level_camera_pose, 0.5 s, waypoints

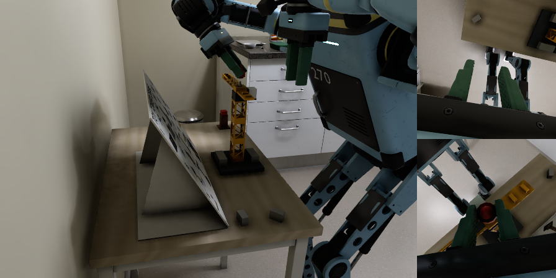R 85 177 855, 63 74 -22, -32 -1 -95, 25. L 178 144 642, 0 100 -1, -21 1 98, 35. Base. Camera 456, 0 40 92, 100 -1 0
R521544464563574478468499405025 L544536410500600499479501598035 B500500500

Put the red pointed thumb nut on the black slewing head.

R521547464563574478468499405000
